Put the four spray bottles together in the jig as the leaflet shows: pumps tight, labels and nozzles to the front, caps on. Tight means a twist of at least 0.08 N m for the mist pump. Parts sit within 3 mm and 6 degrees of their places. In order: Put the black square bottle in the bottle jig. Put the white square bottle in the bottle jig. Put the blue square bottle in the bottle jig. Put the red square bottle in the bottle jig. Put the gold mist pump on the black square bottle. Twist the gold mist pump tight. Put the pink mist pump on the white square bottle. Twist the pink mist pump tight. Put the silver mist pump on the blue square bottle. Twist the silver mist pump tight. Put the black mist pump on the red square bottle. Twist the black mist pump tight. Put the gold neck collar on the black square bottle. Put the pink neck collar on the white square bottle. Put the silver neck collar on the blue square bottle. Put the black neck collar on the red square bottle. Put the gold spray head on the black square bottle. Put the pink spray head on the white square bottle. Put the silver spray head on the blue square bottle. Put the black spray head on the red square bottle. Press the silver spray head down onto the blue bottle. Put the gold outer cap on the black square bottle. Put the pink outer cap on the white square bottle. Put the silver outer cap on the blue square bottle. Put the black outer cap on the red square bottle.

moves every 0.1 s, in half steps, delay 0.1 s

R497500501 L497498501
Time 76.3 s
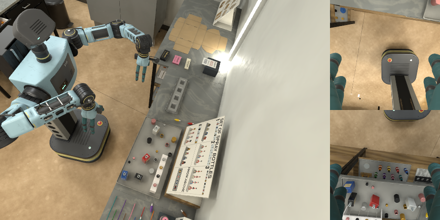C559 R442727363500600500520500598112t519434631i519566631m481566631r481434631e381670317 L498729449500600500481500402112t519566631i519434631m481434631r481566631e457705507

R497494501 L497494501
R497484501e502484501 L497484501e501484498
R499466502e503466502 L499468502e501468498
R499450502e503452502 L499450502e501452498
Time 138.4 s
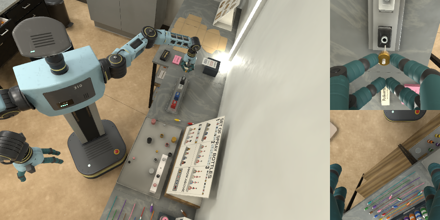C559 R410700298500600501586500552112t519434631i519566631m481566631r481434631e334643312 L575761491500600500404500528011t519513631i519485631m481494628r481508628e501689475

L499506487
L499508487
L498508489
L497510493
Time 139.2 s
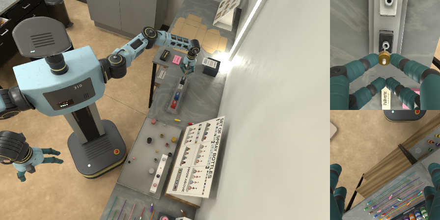C559 R410700298500600501586500552112t519434631i519566631m481566631r481434631e334643312 L575764489500600500404500528011t519513631i519485631m481494628r481507628e502690475

L496546502
L497542501i500511496m500501499r500498499
L497538501
L497528501
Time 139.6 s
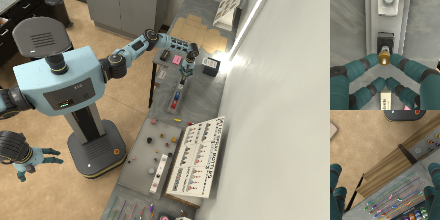C559 R410700298500600501586500552112t519434631i519566631m481566631r481434631e334643312 L574772489500600500404500528011t519513631i519485631m481494628r481507628e503692474

L497522501
L496518499i500512496m500503499r500497499e501516498
L497514501498504499500
L500510500500528500500
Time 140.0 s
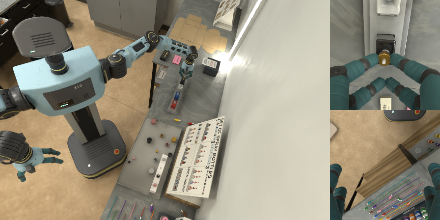C559 R410700298500600501586500552112t519434631i519566631m481566631r481434631e334643312 L574777489500600500404500528011t519513631i519485631m481494628r481507628e504694473

L507506497500558500500
L513502492500594500500i500511496m500502500r500499500
L513500487500620500500
L514500483500636500500e512510489
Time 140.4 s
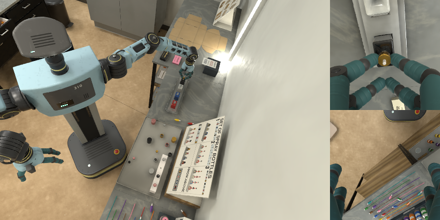C559 R410700299500600500586500552112t519434631i519566631m481566631r481434631e334643312 L575778489500600500415500553011t519513631i519485631m481494628r481507628e506696472

L510500481501644498500t500494498i500510496m500501499r500499499e508512496
L507500478501646498500i500509496
L501500477501646498500t500495498m500500499r500500499
L497500476500646500500t500494498r500499500
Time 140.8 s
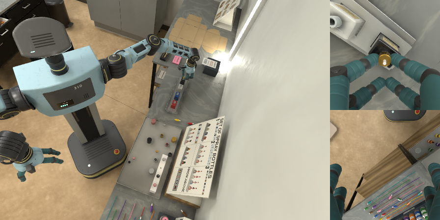C559 R410700298500600500586500552112t519434631i519566631m481566631r481434631e334643312 L577778486500600500480500598011t519513631i519485631m481494628r481508628e507697470

L491500477500644500500t500493497i500510496m500502499r500497499e490502508
L487500480500644500500t500490496i500513495m500505498r500495498e483502511
L483500482498644499500m500506498r500494498e481502514
L480498487498646499500i500514494r500494497e478500515
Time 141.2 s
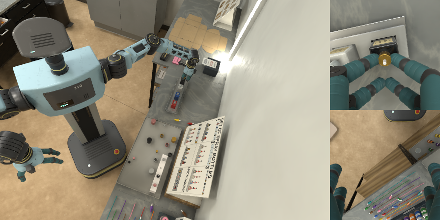C559 R410700298500600501586500552112t519434631i519566631m481566631r481434631e334643312 L577778482500600500560500580011t519513631i519486630m481494628r481507628e506697472

L478498490500646500500i500514495e476500515
L476500493500646500500e478500515
L475500498500646500500i500513495r500496498e478498515
L476500503500646500500e477498513
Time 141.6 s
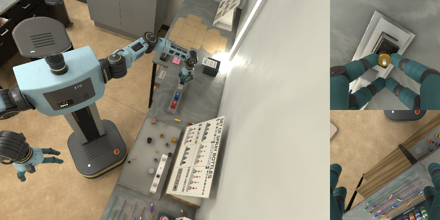C559 R410700298500600501586500552112t519434631i519566631m481566631r481434631e334643312 L573778480500600500600500507011t519513631i519485630m481494628r481507628e502697474

L477500509500646500500e475500512
L480500513498646499500t499492497m500504498e483500511
L482500517498644499500e482500510
L487500520500646500500e487502506
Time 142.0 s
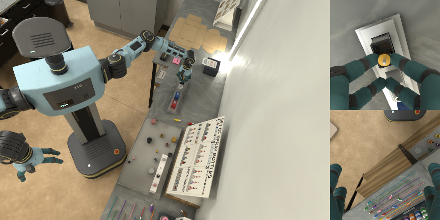C559 R410700298500600500586500552112t519434631i519566631m481566631r481434631e334643312 L570779481500600500571500430011t519513631i519485630m481495628r481507628e498696476

L490500522500646500500e491504503
L496500521500646500500e500504500
L500500522500646500500e507504497
L506498520500646500500e513506494
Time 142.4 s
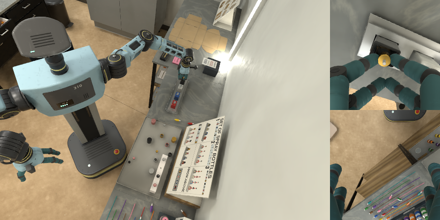C559 R410700299500600501586500552112t519434631i519566631m481566631r481434631e334643312 L568779485500600500495500400011t518513631i519485630m481494628r481507628e497697477

L510500518500642500500e515508491
L512500515500626500500e517508489
L509500511500604500500e511506491
L506500506500568500500
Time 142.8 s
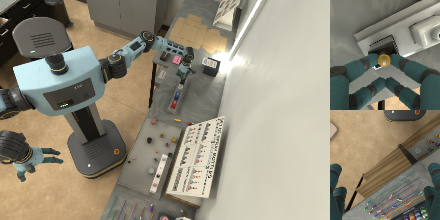C559 R410700299500600500586500552112t519434631i519566631m481566631r481434631e334643312 L570779488500600499424500435011t518513631i519485630m481494628r481507628e499698476

hold
hold
hold
hold
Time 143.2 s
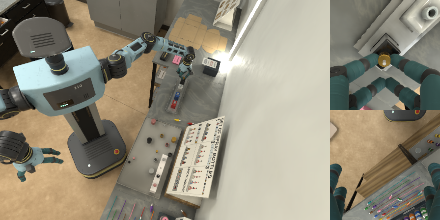C559 R410700299500600501586500552112t519434631i519566631m481566631r481434631e334643312 L571779489500600499408500460011t518513631i519485630m481494628r481507628e500698475

hold
L500498500t500496499i500506498m500502499r500498499
L498496499t500499500i500499500m500501500r500501500
Lt500502500i500498500m500498500r500502500
L497496501503496499500t500504500i500496500m500496500r500504500
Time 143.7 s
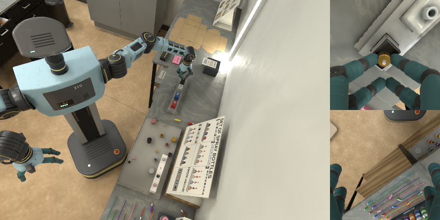C559 R410700299500600500586500552112t519434631i519566631m481566631r481434631e334643312 L571778489500600499408500460013t518513631i519484631m481494628r481508628e500698475

L494488498501472498500t500507500i500494500m500490501r500507501
L489480495500442500500t500506500i500495500m500489502r500509502
L486476488500406500500i500498500m500490502r500508502e485488512
L487478484500380500500m500493502r500506502e483488511
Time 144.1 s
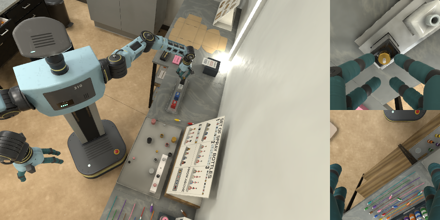C559 R410700298500600501586500552112t519434631i519566631m481566631r481434631e334643312 L570777488500600500418500443026t518520631i519478631m481485629r481516629e499697476

L489484481500364500500r500504501e487492508
L490492479500356500500e487494506
L494496477500354500500e493496503
L498498477500354500500e500496500
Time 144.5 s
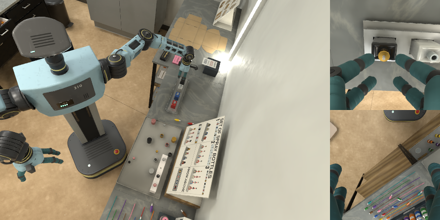C559 R410700298500600500586500552112t519434631i519566631m481566631r481434631e334643312 L568774485500600500482500402026t518521631i519478631m481480631r481520631e496695477

L504498479498354499500m500499500e504496498
L509498479498354499500e508498496
L512498482500354500500e514500493
L517498485500354500500e521500490
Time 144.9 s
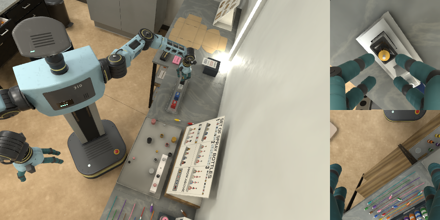C559 R410700298500600500586500552112t519434631i519566631m481566631r481434631e334643312 L569774481500600500562500422026t518521631i519479631m481479631r481521631e497695477

L519498489500354500500e522502488
L520498494500354500500e523502487
L520498499500354500500e522500485
L521498504500354500500e527502484
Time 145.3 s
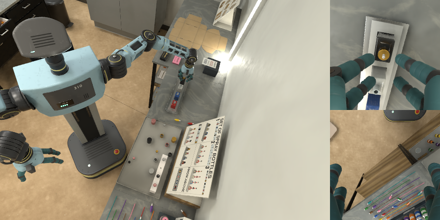C559 R410700298500600500586500552112t519434631i519566631m481566631r481434631e334643312 L573774480500600500600500495026t518521631i519479631m481479631r481521631e500695475

L519498510500354500500e524502485
L517498514500358500500e522502485
L512498515500372500500e515502488
L508498513500396500500e511502491
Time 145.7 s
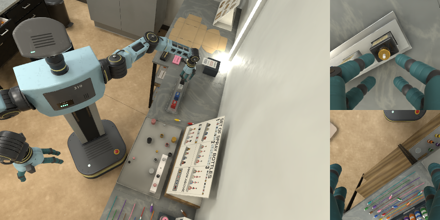C559 R410700298500600501586500552112t519434631i519566631m481566631r481434631e334643312 L577774481500600500570501571026t518521631i519479631m481479631r481521631e504695473

L503498509501432498500
L499498504
hold
L497498501500498500500
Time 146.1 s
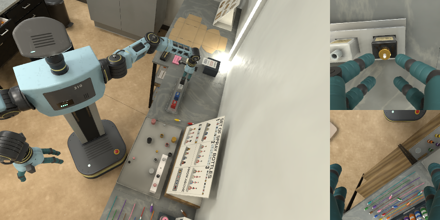C559 R410700298500600501586500552112t519434631i519566631m481566631r481434631e334643312 L577774483500600500539500592026t518521631i519479631m481479631r481521631e505695472

hold
hold
hold
L498500499t500495500i500504500m500505500r500496500
L496504499
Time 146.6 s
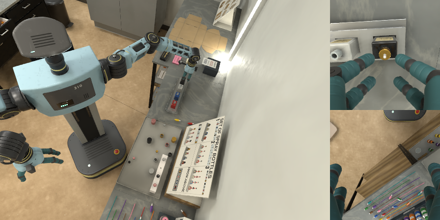C559 R410700298500600501586500552112t519434631i519566631m481566631r481434631e334643312 L577774483500600500538500592026t518521631i519479631m481479631r481520631e505695472

Lt500495500i500504500r500496500
Lt500495500i500504500m500505500r500496500
Lt500495500i500504500r500496500
L497500501t500495500i500504500m500505500r500496500
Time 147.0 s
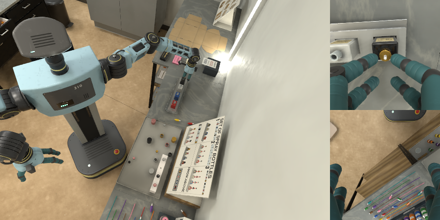C559 R410700298500600501586500552112t519434631i519566631m481566631r481434631e334643312 L577775483500600500538500592014t518514631i519484631m481485631r481516631e505696472

L497504501i500504500m500505500r500496500
L498510499500504500500i500504500r500496500
L496508495500528500500t500499500i500501500m500501500r500499500
L494506491500560500500t500495498i500506497m500506497r500494497
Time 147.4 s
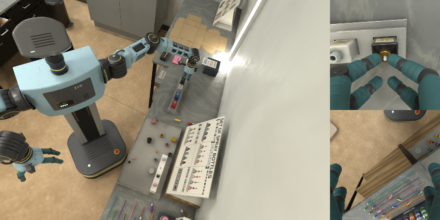C559 R410700298500600501586500552112t519434631i519566631m481566631r481434631e334643312 L577776483500600500540500592006t518510631i519488631m481490631r481511631e506696472

L489506488500596500500t500494498i500507497m500507497r500493497e486500507
L483506486500624500500e480504513
L478506486500640500500i500506498m500505498r500496498e473504516
L476506489500648500500t500495498i500507498m500506498r500495498e477504516
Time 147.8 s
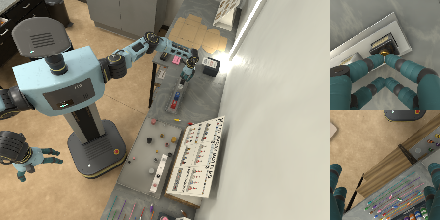C559 R409700298500600501586500552112t519434631i519566631m481566631r481434631e334643312 L575776481500600501582500557000t518507630i519491629m481494629r481507629e504696473

L474506495497650501500t500494498i500508497m500507497r500494497e476500515
L474506500497650501500i500509497m500508497r500492497e478500515
L474506507499650502500t500493497i500510496m500508496r500491496e480500513
L476506511499650502500i500509496r500492496e476502511
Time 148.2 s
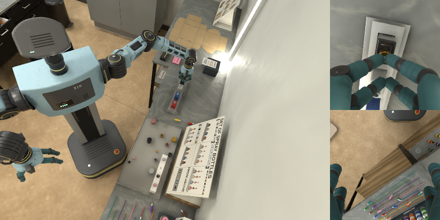C559 R409700298500600501586500552112t519434631i519566631m481566631r481434631e334643312 L572776480501600501597500475000t519507630i519491629m481495629r481507629e500695475

L478506515499650502500t500494498i500508497m500506497r500493497e485504509
L482506520499650502500i500507497r500494498e488504507
L487506523499650502500t500495498e491506503
L492506523499650502500m500505498r500495498e497506501
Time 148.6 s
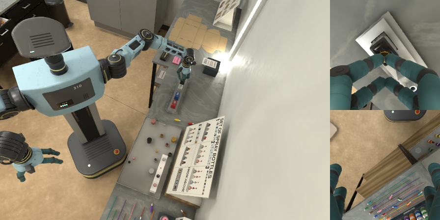C559 R409700298500600501586500552112t519434631i519566631m481566631r481434631e334643312 L569776482501600500543500410000t519507630i519491629m481495629r481507629e497695477

L498506525499650502500i500506498e507506497
L502506526501650503500t500496499m500504498r500496498e509508494
L508506524502650501500i500505498e510508492
L513506520502646501500m500504498e517508489
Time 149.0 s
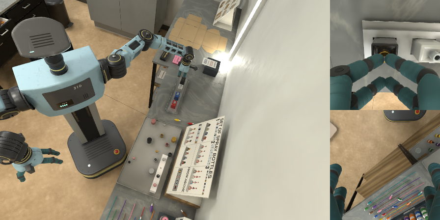C559 R409700298500600501586500552112t519434631i519566631m481566631r481434631e334643312 L568776486500600500459500409000t519507630i519491629m481494629r481507629e497696477

L513506516502630501500m500503498r500497498e519508489
L514506512502608501500t500497499i500504499r500497499
L509506508502570501500m500503499
hold
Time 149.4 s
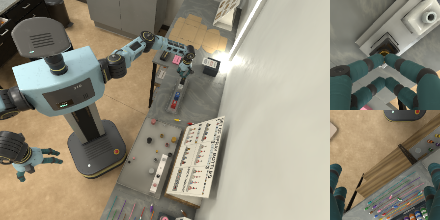C559 R409700298500600501586500552112t519434631i519566631m481566631r481434631e334643312 L571776489500600500409500458000t519507630i519491629m481494629r481507629e499697476

L501506503500514500500
hold
Lr500498499
Lt500498499m500502499
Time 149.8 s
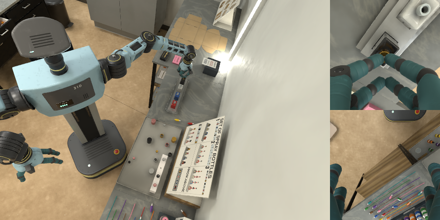C559 R409700298500600501586500552112t519434631i519566631m481566631r481434631e334643312 L571776489500600499406500467000t519507630i519491629m481494629r481507629e500697475

L499504502t500499499i500502499m500501499r500499499
L499500502t500503500i500499500m500497500r500503500
L499498502t500508501i500494501m500492501r500508501
Lt500509502i500492502m500491502r500509502
L496496499502486501500t500508502i500492502
L492492497502458501500i500496501m500496501
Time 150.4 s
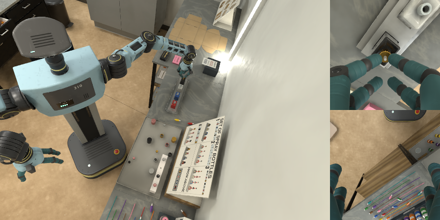C559 R410700298500600501586500552112t519434631i519566631m481566631r481434631e334643312 L571776489500600499406500467010t519513631i519487630m481488630r481513630e500697475

L488490492500424500500t500501500
L483492489500392500500e483494511
L484494485500372500500m500499500e482496510
L486496481500362500500e487498508
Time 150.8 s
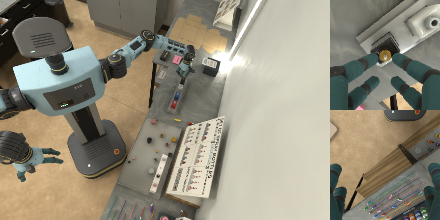C559 R410700298500600501586500552112t519434631i519566631m481566631r481434631e334643312 L570775488500600500424500436017t519517631i519483631m481484631r481516631e498696476

L490496479500358500500e491496506
L494498477500356500500e491496503
L498498477500356500500e497498501
L503498478500356500500e504498498
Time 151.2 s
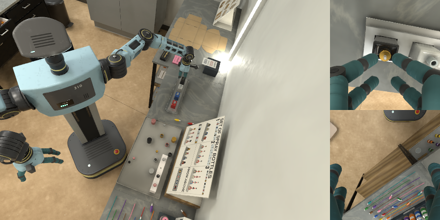C559 R410700299500600501586500552112t519434631i519566631m481566631r481434631e334643312 L568775485500600500494500400017t519517631i519483631m481483631r481517631e496695478

L507498478500356500500e508498496
L512498482500356500500e514496493
L515498484500356500500e515500491
L518498488500356500500e517502489
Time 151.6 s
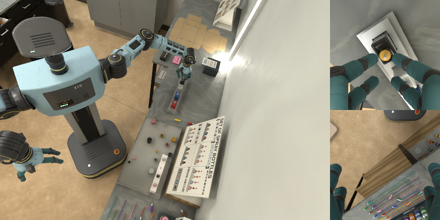C559 R410700298500600500586500552112t519434631i519566631m481566631r481434631e334643312 L570775481500600500571500429017t519517631i519483631m481483631r481517631e497695477

L519498493500358500500e522504488
L521498497500358500500e526502486
L521498504500356500500e522502485
L519498508501356498500e520500487
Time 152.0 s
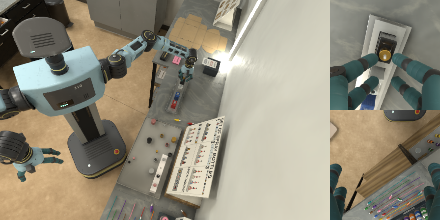C559 R410700298500600501586500552112t519434631i519566631m481566631r481434631e334643312 L573775480500600500600500505017t519517631i519483631m481483631r481517631e501695475

L517498511501356498500e518500488
L515498514500356500500e523502487
L511498519500356500500e518502488
L507498522500358500500e514502490
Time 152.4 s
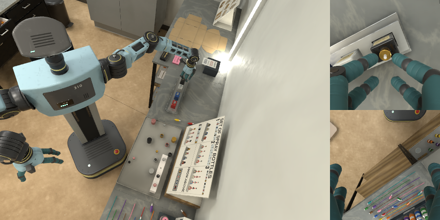C559 R410700298500600501586500552112t519434631i519566631m481566631r481434631e334643312 L576775482500600500563500578017t519517631i519483631m481483631r481517631e504695473

L503498521500368500500e507498493
L498498521500384500500e505500496
L496498514500416500500
L497498508500452500500
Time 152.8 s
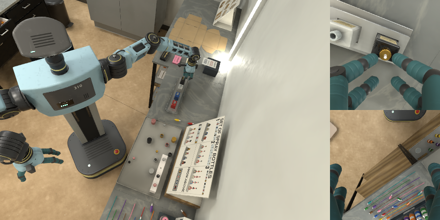C559 R410700298500600501586500552112t519434631i519566631m481566631r481434631e334643312 L578775485500600500490500600017t519517631i519483631m481483631r481517631e506695471

hold
hold
L497498501500498500500
hold
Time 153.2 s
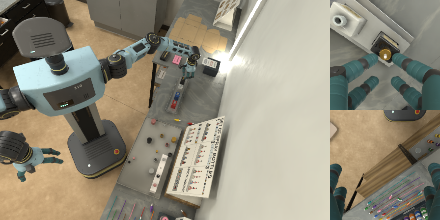C559 R410700298500600501586500552112t519434631i519566631m481566631r481434631e334643312 L578775486500600500470500595017t519517631i519483631m481483631r481517631e506695471

hold
L496502499t500495500i500505500m500505500r500495500
L496504499
Lt500495500m500505500r500495500
L497502501t500498500i500501500m500502500r500498500
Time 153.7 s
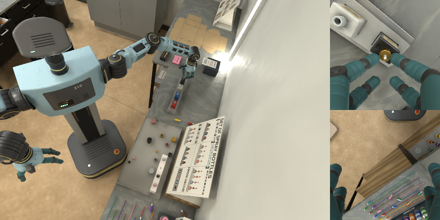C559 R410700298500600501586500552112t519434631i519566631m481566631r481434631e334643312 L577775486500600500469500595011t519513631i519486631m481486631r481514631e506695471

Lt500495498i500506498m500507498r500493498
Lt500498500i500503500m500502500r500498500
L498510499t500496499i500505498m500505498r500495498
L498518499501504498500t500494497i500508496m500508496r500492496
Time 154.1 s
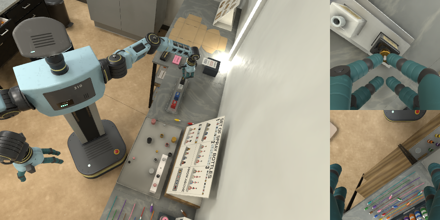C559 R410700298500600501586500552112t519434631i519566631m481566631r481434631e334643312 L577776486500600500469500595002t519509630i519490630m481491630r481509630e506696471

L499520494501528498500t500495498i500506497m500507497r500494497
L499518490500558500500i500506498m500505498
L500518486500594500500t500494498i500509497m500508497r500492497e494508501
L498518482500620500500t500492497i500513495m500511495r500489495e494510506
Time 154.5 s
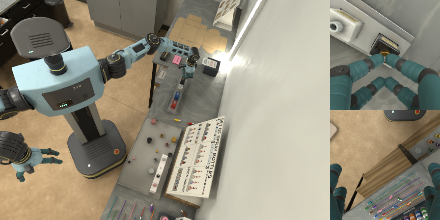C559 R409700298500600501586499552112t519434631i519566631m481566631r481434631e334643312 L577776485500600500483500598000t519508629i519491629m481494629r481506629e507696471

L493518478500636500500m500512495r500488495e485506509
L489518481500642500500t500491497e481504511
L485518483498644499500e478504515
L481518485497644501500e476506515
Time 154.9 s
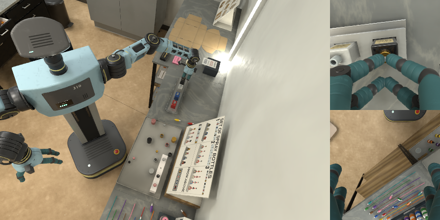C559 R409700298500600501586499552112t519434631i519566631m481566631r481434631e334643312 L576776482500600501553499585000t519508629i519492629m481494630r481506629e506696471

L478518490497644501500t500492498i500511496m500510495r500490495e477504516
L476518493497644501500e475504517
L475518498497644501500i500510496m500509495r500491495e470504516
L474518502496644502500t499493498i500509497m500508496r500492496e477506513
